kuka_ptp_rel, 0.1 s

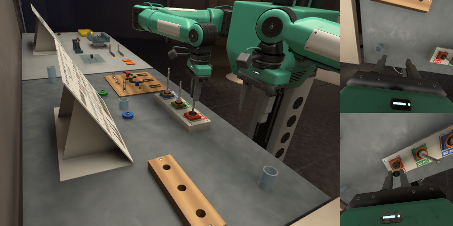R joints 91 15 -90 114 -89 90 -66, 426 37 112, 0 0 -100, -26 -97 0, 20. L joints 94 67 -79 128 -80 100 -118, 434 299 184, 0 0 -100, 0 -100 0, 57. Torso joints 580. Base. Camera 888 658 453, -45 -76 -48, -88 47 7

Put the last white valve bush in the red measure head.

R: PTP_REL {A1 -1.21, A2 -0.11, A3 -1.19, A4 -0.28, A5 -1.69, A6 -0.89, A7 -0.10}
R: GRIP(0.0)
